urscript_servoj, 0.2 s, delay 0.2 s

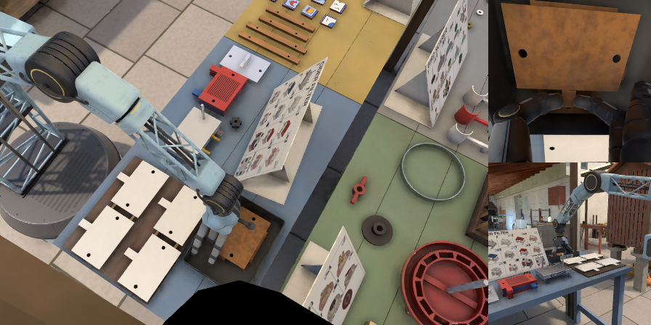R joints -6 70 -10 58 8 52 92, 931 12 12, 0 -4 -100, -7 -100 4, 15, tips 0 -22 158, 30 117 164, 0 16 160, -30 116 164. Torso joints 579. Base. Camera 1105 -264 1222, -16 38 -91, 89 45 3
servoj([-0.1058, 1.2301, -0.1670, 1.0163, 0.1454, 0.9109, 1.5982])
rq_move(230)
set_thumb([0.000, -0.022, 0.158])
set_index([0.030, 0.117, 0.164])
set_middle([0.000, 0.016, 0.160])
set_ring([-0.030, 0.116, 0.164])
set_torso([0.579])
set_base([0.000, 0.000, 0.0000])

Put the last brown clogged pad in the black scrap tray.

servoj([-0.1074, 1.2275, -0.1687, 1.0172, 0.1445, 0.9133, 1.5995])
rq_move(227)
set_thumb([0.000, -0.023, 0.158])
set_index([0.030, 0.118, 0.164])
set_middle([0.000, 0.017, 0.160])
set_base([0.000, 0.000, -0.0001])
